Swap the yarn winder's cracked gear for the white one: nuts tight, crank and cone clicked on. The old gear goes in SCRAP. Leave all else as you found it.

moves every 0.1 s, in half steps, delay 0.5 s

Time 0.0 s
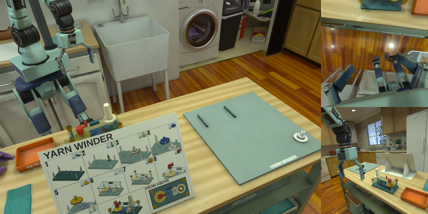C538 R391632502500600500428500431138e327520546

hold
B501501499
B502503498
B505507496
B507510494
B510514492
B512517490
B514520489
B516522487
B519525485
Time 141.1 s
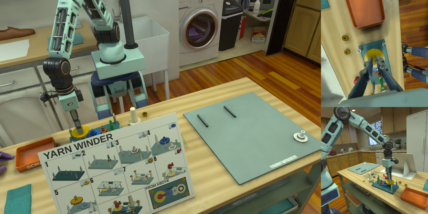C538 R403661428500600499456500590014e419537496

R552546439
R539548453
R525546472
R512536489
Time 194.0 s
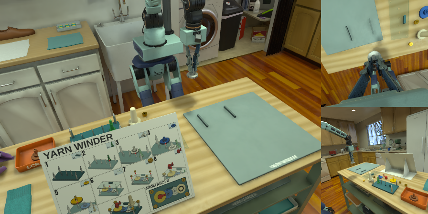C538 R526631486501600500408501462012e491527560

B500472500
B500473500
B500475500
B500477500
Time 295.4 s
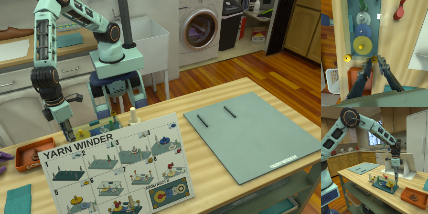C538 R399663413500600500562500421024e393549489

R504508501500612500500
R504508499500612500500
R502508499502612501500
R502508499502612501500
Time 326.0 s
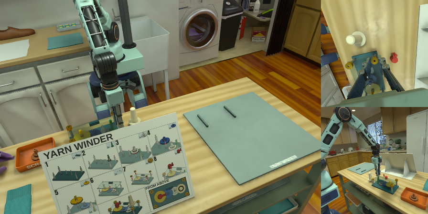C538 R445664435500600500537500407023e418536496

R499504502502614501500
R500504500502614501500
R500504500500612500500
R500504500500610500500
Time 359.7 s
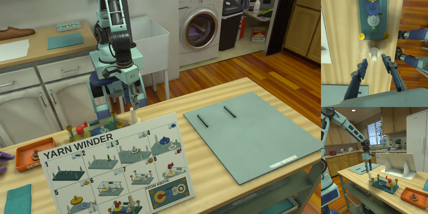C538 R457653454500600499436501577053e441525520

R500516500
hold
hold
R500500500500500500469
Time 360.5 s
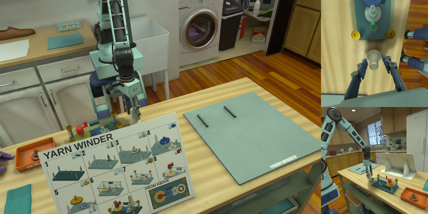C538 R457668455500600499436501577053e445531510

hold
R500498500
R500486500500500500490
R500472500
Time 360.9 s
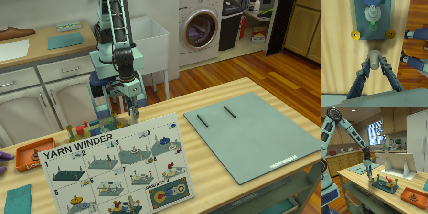C538 R457668455500600500436500577030e445531510

R502470501
R502476501
R501486498
hold
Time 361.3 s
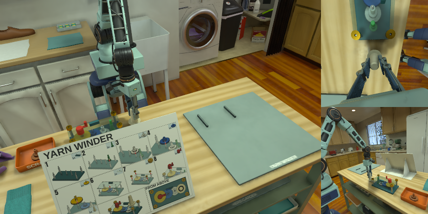C538 R457668455500600500436500577029e445531510

hold
hold
R500478500
R496452499
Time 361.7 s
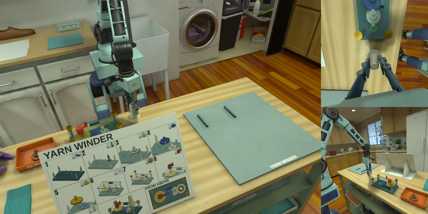C538 R458662455500600499436501577029e444529514

R483428493
R465420485
R442434472
R424460462
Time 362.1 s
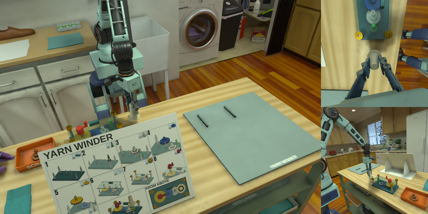C538 R458662455500600500436500577029e444529514

R417484456
R420496459
R446512473
R472522487
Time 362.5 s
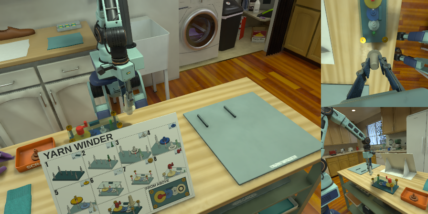C538 R452646452500600499436501577029e438524521

R491520495
R498512499
hold
hold
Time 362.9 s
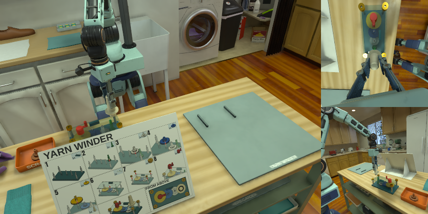C538 R435643444501600500436501577029e434525518

hold
hold
R501504498
R499508498
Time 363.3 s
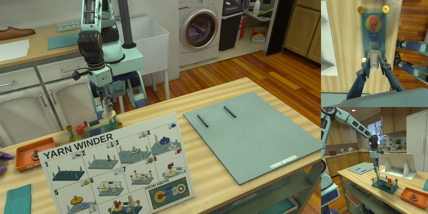C538 R433647443500600500436500577029e434526515

R498514499
R500516500
R502510501
hold
hold
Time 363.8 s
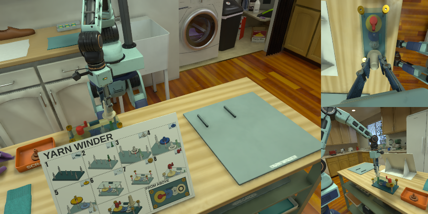C538 R433647443500600500436500577029e434526515

hold
R500510500
R498518499
R498518499
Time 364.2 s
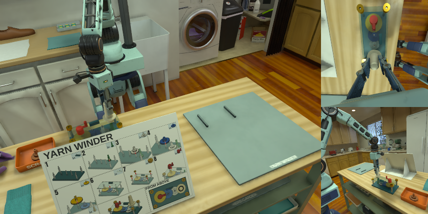C538 R433650442500600500436500577029e434527513

R500512500
hold
hold
R502502501
R500496500
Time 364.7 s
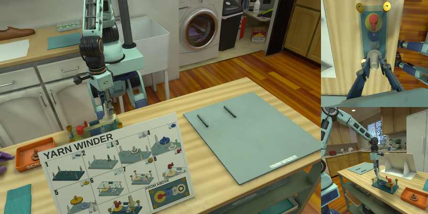C538 R433652442500600500436500577029e435528512

R500494500
hold
hold
R501502498
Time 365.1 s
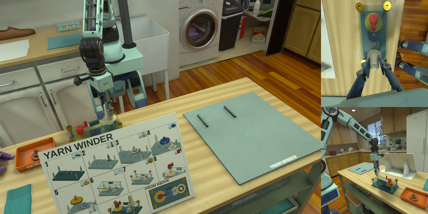C538 R433652442500600500436500577029e435528511

R501506498500500500515
R500506500
R500506500
hold
R500496500
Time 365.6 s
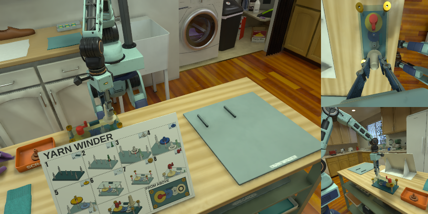C538 R433652442500600500436500577029e435528512

R500478500
R500458500
R502434501
R502418507500500500540
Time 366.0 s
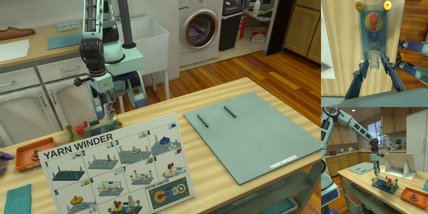C538 R433653442500600500436500577044e435528511

R496422532500500500540
R489438564500500500540
R489454584502500501540
R489466591502500501540
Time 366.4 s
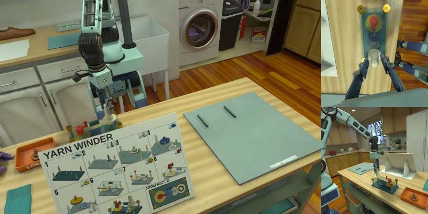C538 R433647442500600499436501577044e434527514

R490478587502500501540
R493488579502500501540
R493502556502500501532
R496512532
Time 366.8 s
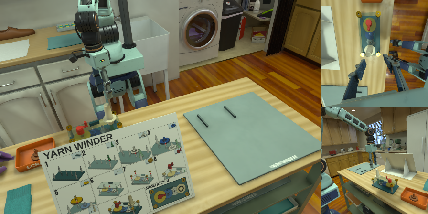C538 R432631452500600499436501577071e429521528

R500512513
hold
hold
hold
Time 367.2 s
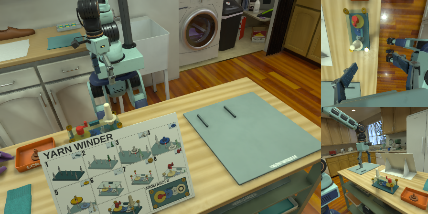C538 R430627470500600498436501577127e420517547

hold
hold
hold
hold
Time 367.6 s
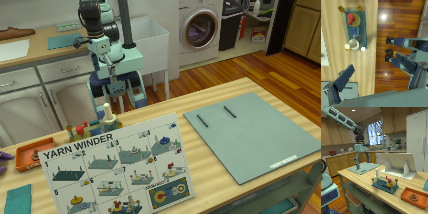C538 R430629472500600499436501577138e419517550

hold
hold
hold
hold
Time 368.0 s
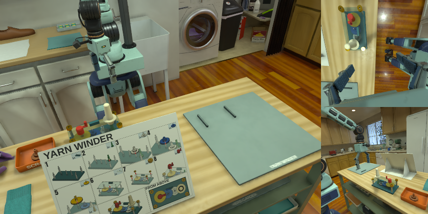C538 R430629472500600499436501577138e419517550

hold
hold
hold
hold
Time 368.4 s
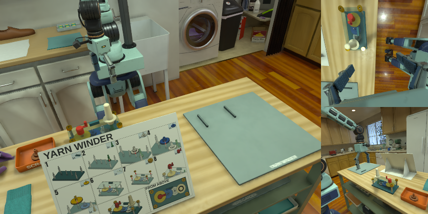C538 R430629472500600499436501577138e419517549

done
